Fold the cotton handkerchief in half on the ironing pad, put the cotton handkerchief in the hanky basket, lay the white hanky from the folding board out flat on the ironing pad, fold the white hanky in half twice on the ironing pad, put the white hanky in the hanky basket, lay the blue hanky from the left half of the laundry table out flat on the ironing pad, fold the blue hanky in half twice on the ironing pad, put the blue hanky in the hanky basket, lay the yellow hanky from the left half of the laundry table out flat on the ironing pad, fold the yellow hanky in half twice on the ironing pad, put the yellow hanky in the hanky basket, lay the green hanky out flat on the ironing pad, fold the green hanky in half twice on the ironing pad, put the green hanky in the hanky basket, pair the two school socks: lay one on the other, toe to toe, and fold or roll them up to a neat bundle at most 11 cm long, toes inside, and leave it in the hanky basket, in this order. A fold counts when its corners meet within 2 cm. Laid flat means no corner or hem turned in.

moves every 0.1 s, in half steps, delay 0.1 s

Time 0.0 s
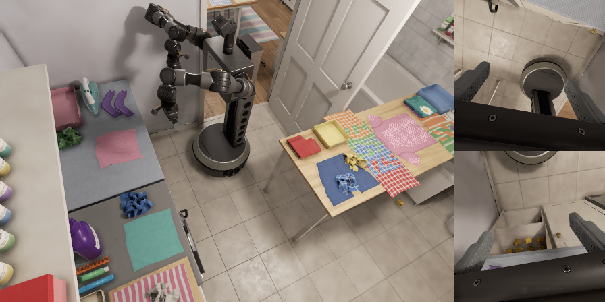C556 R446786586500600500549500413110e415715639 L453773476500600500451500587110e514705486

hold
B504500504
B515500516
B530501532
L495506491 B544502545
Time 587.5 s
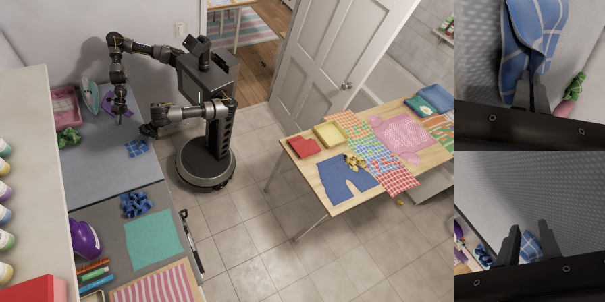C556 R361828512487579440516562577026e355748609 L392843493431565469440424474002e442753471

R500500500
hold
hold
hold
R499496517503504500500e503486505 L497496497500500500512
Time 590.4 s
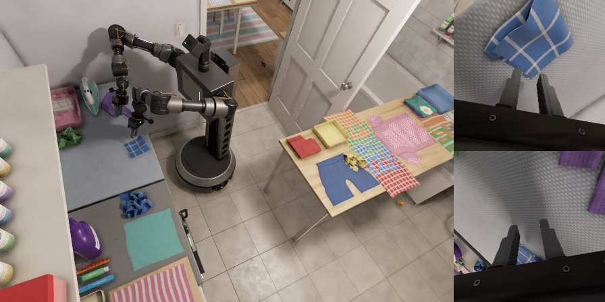C556 R359826529481585450529553580030e357742619 L388831492478591466477461411027e442739479

L506494479515470491500e505496491
L505494478516468490500e504494495
L505494481518468491503e503496493
L505496484516468493500e502506488
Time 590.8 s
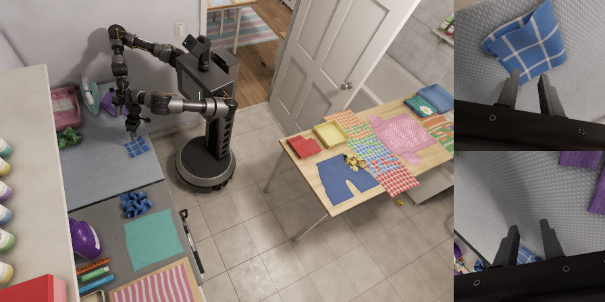C556 R359826529481585450529553580030e357742619 L389830488491596473496472404030e443738477

L504498485516470493500e500512487
L504502485518470491500e498512493
L503504487518468491504e498506499
L503508490515468491500
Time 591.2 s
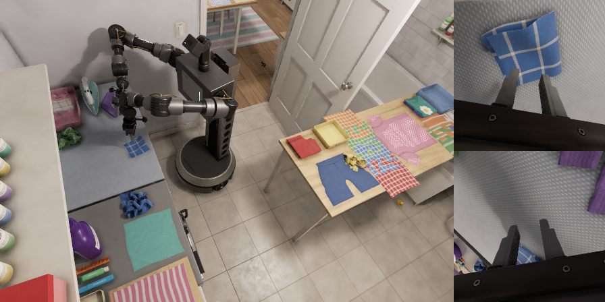C556 R359826529481585450529553580030e357742619 L390830485501598482514482403030e443740476

L502508491515468491500
L501510493516470493500
L500510490516470493500
L502508491515470491500e497514500
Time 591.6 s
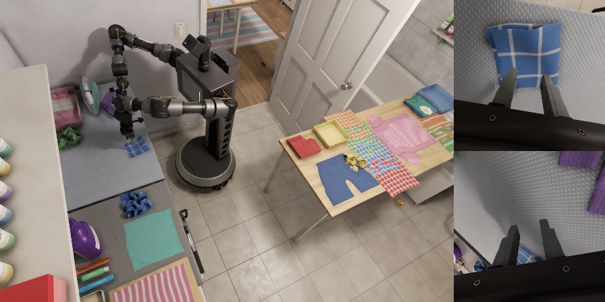C556 R359826529481585450529553580030e357742619 L390831483509599495535492407034e442744475

L501506493513474493504e497512500
L500504497509480495500
L500504497508486496500
hold
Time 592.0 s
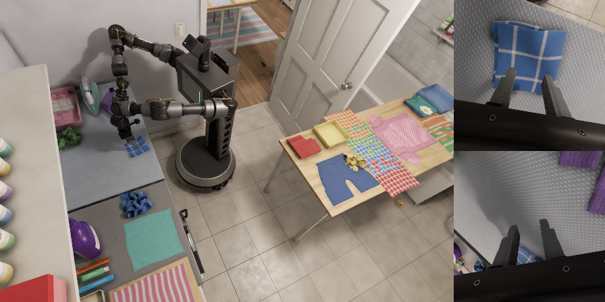C556 R359826529481585450529553580030e357742619 L390833482514599506551498414038e442747475

hold
hold
hold
hold
L507502503499498502500
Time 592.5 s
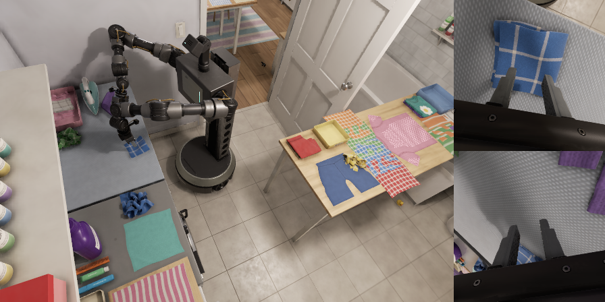C556 R359826529481585450529553580030e357742619 L390833482515598509554499416038e441748475

L515506507496498505500
L524508512494496508500
L529508516494496511500
L530508517494496511500
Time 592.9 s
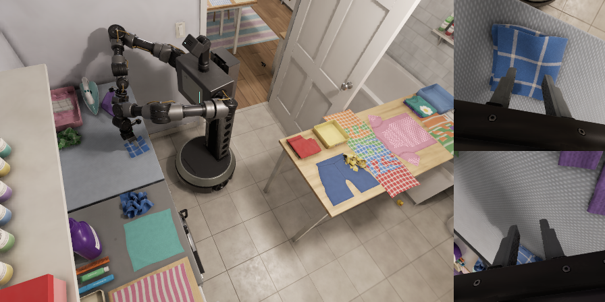C556 R359826529481585450529553580030e357742619 L393834483512599506555499417038e444747469

L529510518494496511500
L527514517497496510500
L526518513498496512500
L522524508501498511500
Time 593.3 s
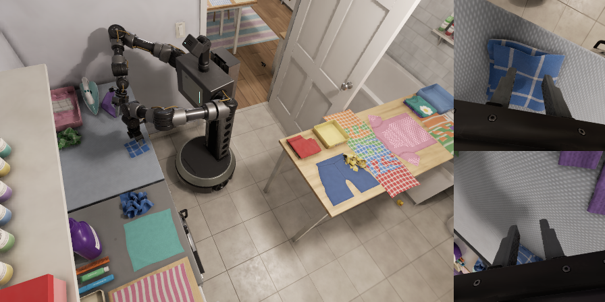C556 R359826529481585450529553580030e357742619 L399837486504600503558500418038e449747459

L519530508504500508496
L515532504503500505500
L507530501502500504500
L503524500
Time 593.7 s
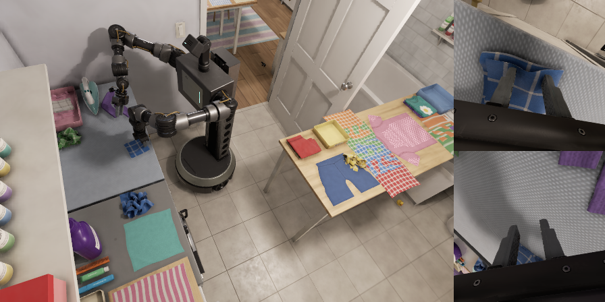C556 R359826529481585450529553580030e357742619 L403842488498600504558505419036e452751453

L502516501
hold
L502504501500500500508
L497504503
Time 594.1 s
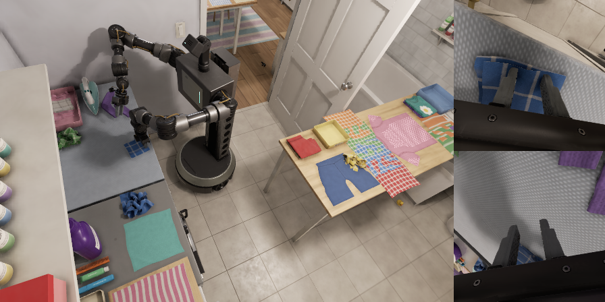C556 R359826529481585450529553580030e357742619 L403846488497600504558505419034e452753452

L495504506500500500516
L495504506498500499500
L497504507498500499508
L495502509
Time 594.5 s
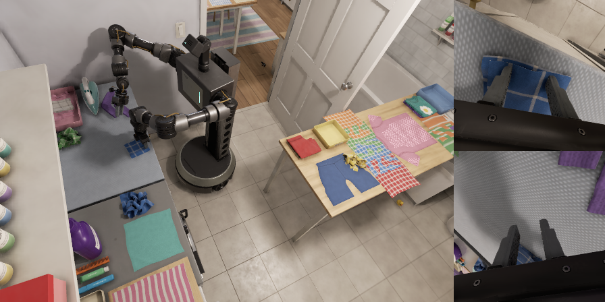C556 R359826529481585450529553580030e357742619 L403846489497600503558504419050e451753454

L494504508501500498508
L494504508501500498500
L497504507498500499508
L495502509500500500500
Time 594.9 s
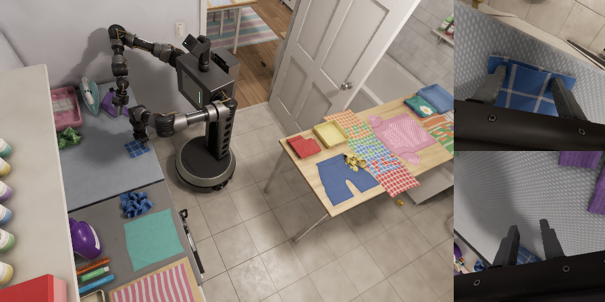C556 R359826529481585450529553580030e357742619 L401846490498600503558503419066e449753456

L494504508
hold
L499500504
L500492503
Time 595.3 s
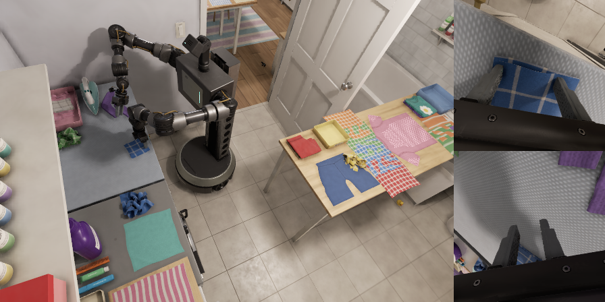C556 R359826529481585450529553580030e357742619 L400846492498600502558503419074e448754458

L497482500501500498495
L492474491501502496500
L485470483503504493495
L479478472504504488504
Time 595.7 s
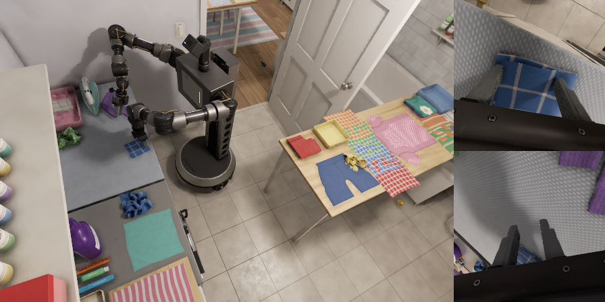C556 R359826529481585450529553580030e357742619 L400843491500600502558502418073e448751459

L474486466504504485504
L474496469504504485504
L475500474506504487504
L480502481506504489504
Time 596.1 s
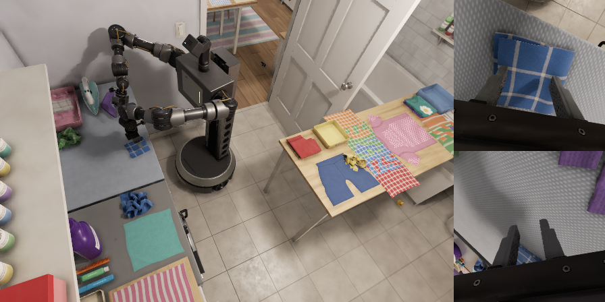C556 R359826529481585450529553580030e357742619 L395840485509599506556500417061e445750465

L486502489503502493504
L495502493501502496504
L498502499500500500504
L500500500500500500504
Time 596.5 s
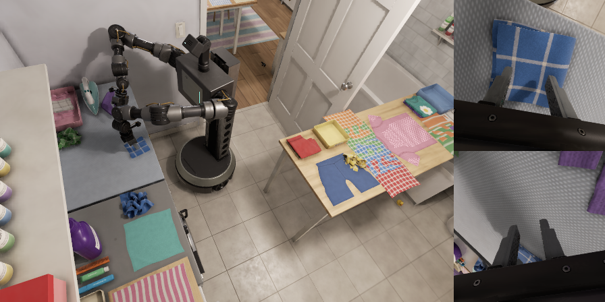C556 R359826529481585450529553580030e357742619 L392840482516598509554499416045e441753473

L500500500500500500504
hold
R508500499
R524502499501502498500 L500502500
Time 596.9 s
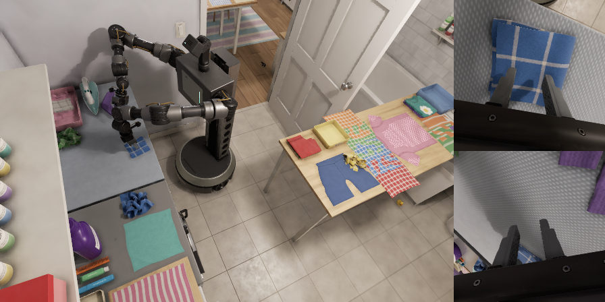C556 R359826529481585450529553580030e357742619 L392840482515598509554499416039e441753473

R544506500504504498503e502482466 L503504500
R560508500507506498500 L503506500
R568508496507508498500 L502506501500500500503
R572508494507508498500 L500506500
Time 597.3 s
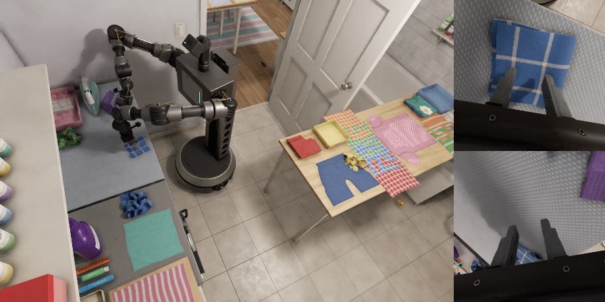C556 R367827529481586453532551580033e358739613 L392841483515598509554499416039e441753473

R570510487504508498506 L499506502500500500496
R566512479501506498500 L502506501
R565512471500506500504 L502506501
R565512465500506500500e531482389 L502506501
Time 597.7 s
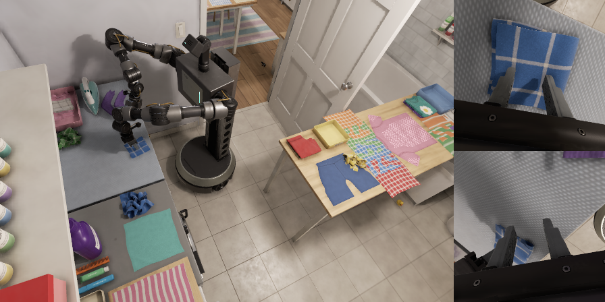C556 R381829527480588456537548579039e360735596 L392842483515598509554499416038e441754473

R562510462499506502500e541480386 L502506501
R560512461496506502500e547484389 L502506501
R555512457496506502505 L502506501
R547514448495506503500 L500508503
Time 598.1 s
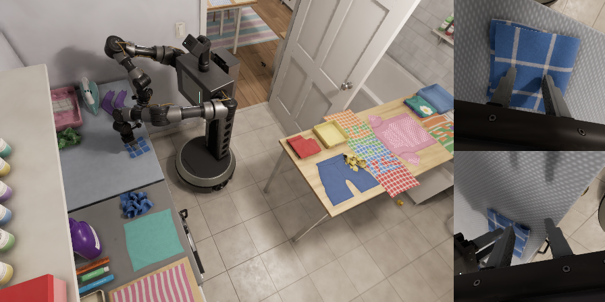C556 R393831519477587456540550577043e367731573 L392843483515598509554499416038e441755473

R538514441492506504500 L499508502
R532516438492506504500 L500506500
R531514440492506504500 L500506500
R528512443493506505500
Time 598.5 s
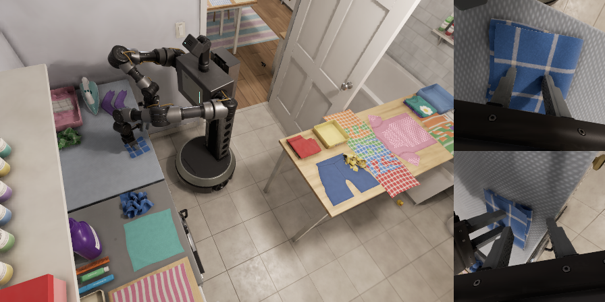C556 R402834507473584453542554573048e377733554 L392845483515598509554499416038e441756473

R522510454493504505500 L500504500
R515508466495504503500
R508504481
L499502502
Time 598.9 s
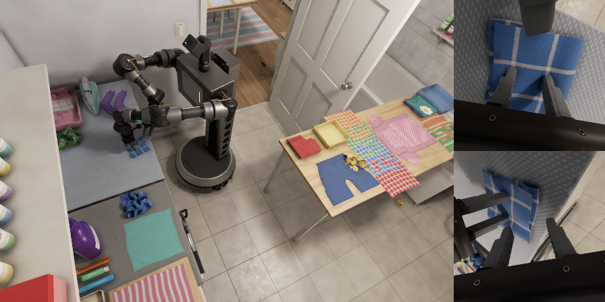C556 R406837497469581451543558569048e386736543 L392846483515598509554499416038e441757473

hold
hold
hold
hold
B496500500
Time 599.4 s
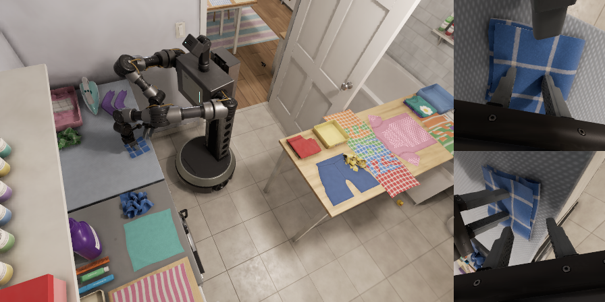C556 R407837496468581450543559568048e387736542 L392846483515598509554499416038e441757473

B484500500
R502500501 B470500500
B465500500
B471500500
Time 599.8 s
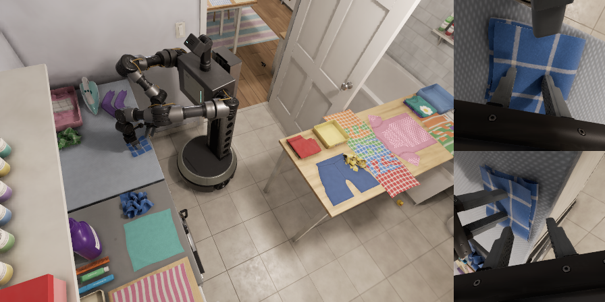C556 R413837501469581451544558569048e395736548 L398846488515598509554499416038e449757480

B485500500
L494508492
hold
hold
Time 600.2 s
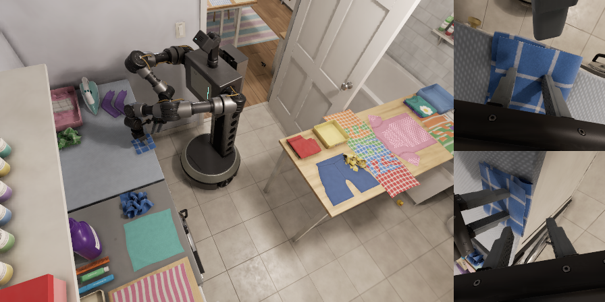C556 R418837506468581450543559568048e398736551 L404846493515599508554499416038e452757482

hold
hold
hold
L498502499500500500500
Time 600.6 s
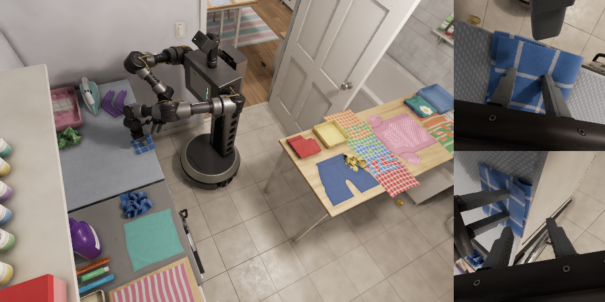C556 R418837505468581450543559568048e398736551 L403846493515598509554499416038e452757482

hold
hold
R503502500499500502500 L503500503
R504506498 L505500504
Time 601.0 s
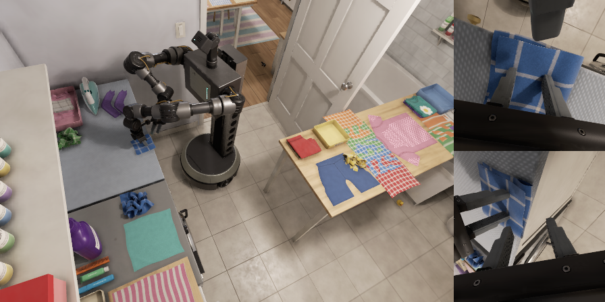C556 R418837505468581450543559568048e398736551 L403846492515598509554499416038e452757482

R507510498496500502500 L509500505
R508512496495500503500 L512500504
R510514498495500503500 L512500504
R511514496495500503500 L513500506
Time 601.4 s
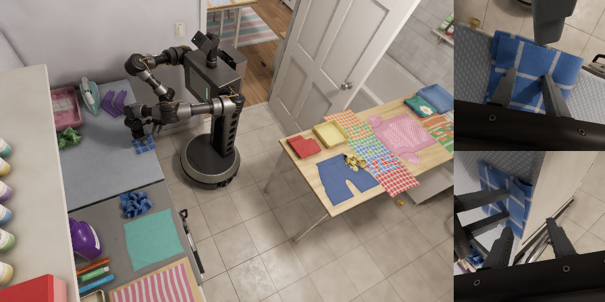C556 R419839505467579448542561567048e401739547 L405846493515599509554499416038e453756479

R508514496495500503500 L512502507
R507512498495500503500 L509502505
R504508498 L507500503
R504506498497500500500e502516494 L506500502
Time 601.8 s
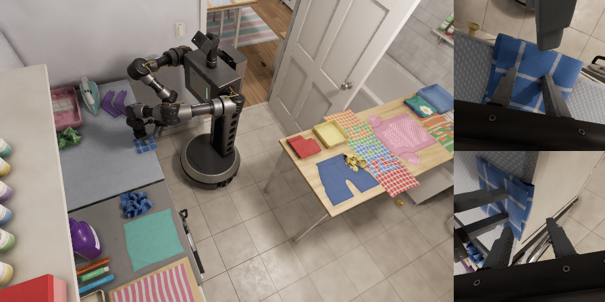C556 R421842504465576445541565564048e404742543 L407846494515599509554499416038e454756477

R501502498499500502500e501514496
Re498508499
hold
L502502501
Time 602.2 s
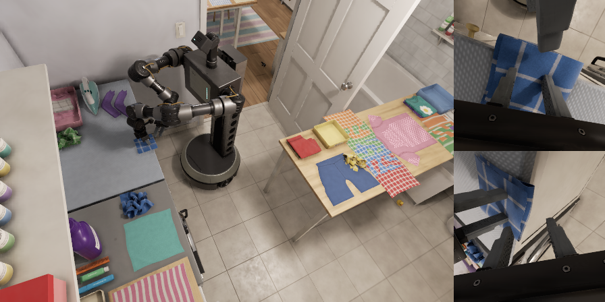C556 R421842504465576445540565564048e404744543 L408846495515598509554499416038e454755476

hold
R498504499497500500500
R497508495496502502500
R492512491493502505500
R489516486492502506500
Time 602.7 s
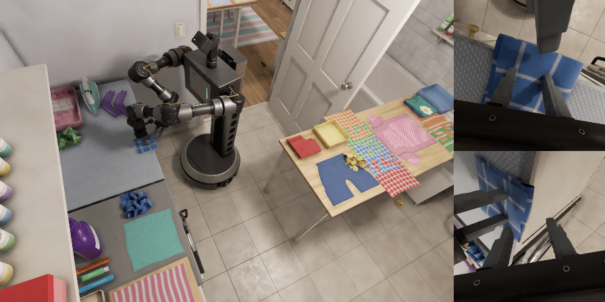C556 R421843503464574444540567562048e405746541 L408846495515598509554499416038e454756476

R488520483489504507496
R487522481489504507500
R487518481491502505500
R485514480493502505500e492530501
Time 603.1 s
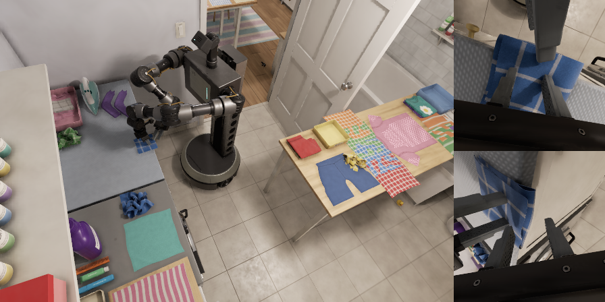C556 R418847500459568440538573557044e407752538 L408846495515598509554499416038e454756476

R482508478495502503495e482522509
R482506478e469522519
R485496480499500502495e471512520
R489484491500500500500
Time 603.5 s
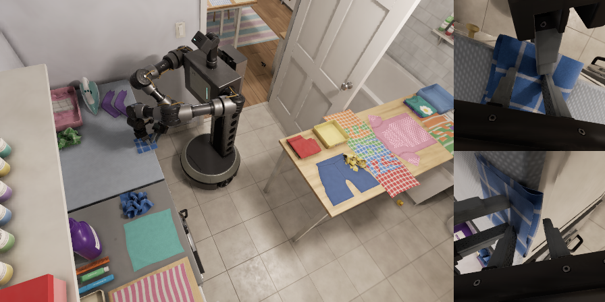C556 R415849496457566438537575554039e403756540 L408846495515599509554499416038e454756476

R491476495500500500495
R493470497
R494476498499500502495
R494482498
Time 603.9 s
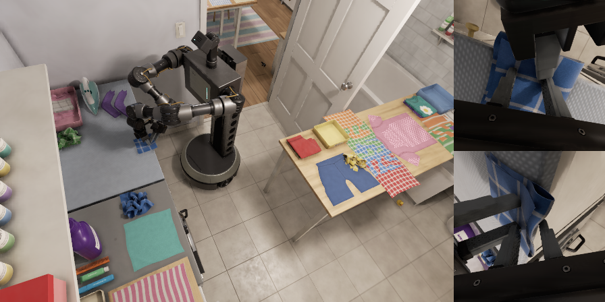C556 R413845494457566438537575554023e400753543 L408846495515599508554499416038e454755476

R496490499500500500497
hold
hold
R500498500
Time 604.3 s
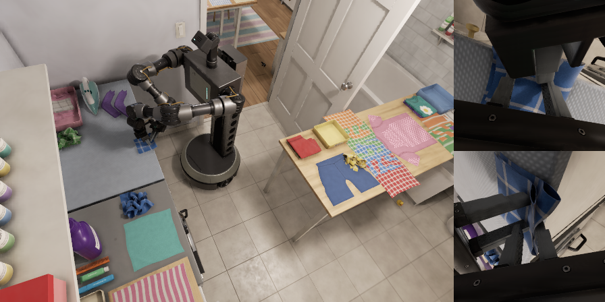C556 R413843494457566438537575554020e400752544 L408846495515598509554499416038e454755476

hold
R500498500500500500495
R502500501
R502500504500500500495
R505502507
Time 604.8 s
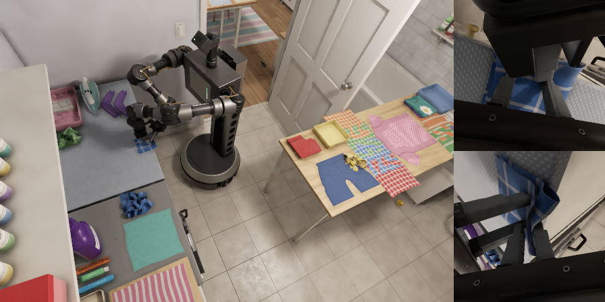C556 R413843494457566438537575554015e400752544 L408846495515598509554499416038e454755476

R503502505499500502497
R503504503
R502502501500500500497 L498500499
L494482492
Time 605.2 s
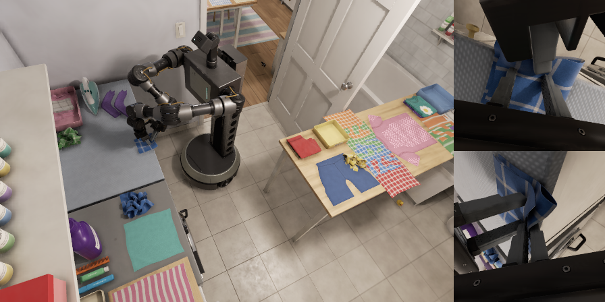C556 R414844495457566438537576554006e401752543 L408846495515598509554499416038e454755476

L489464486500498500500
L492452475502486501500e510464490
L500452469504472501500e522460469
R500500500500500500504 L508460465506464502500
